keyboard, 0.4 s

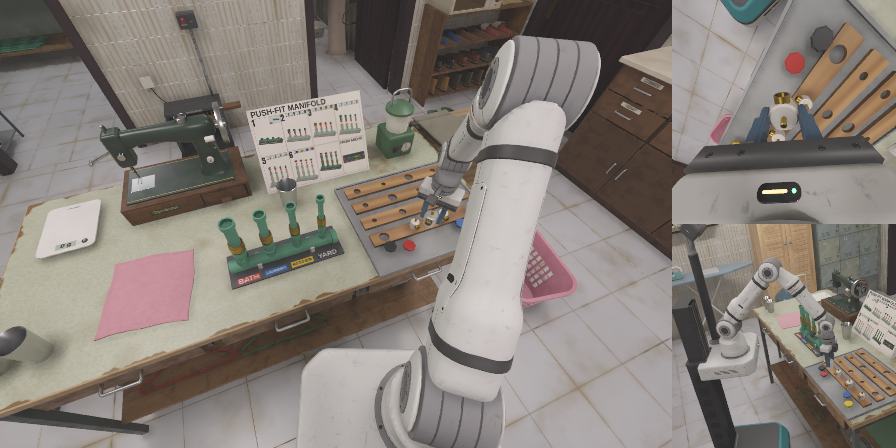R 287 673 562, 0 100 0, -85 0 52, 39. Camera 805, 0 78 62, 100 0 0

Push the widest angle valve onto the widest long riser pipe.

> a77 r48 s15 q7 x10
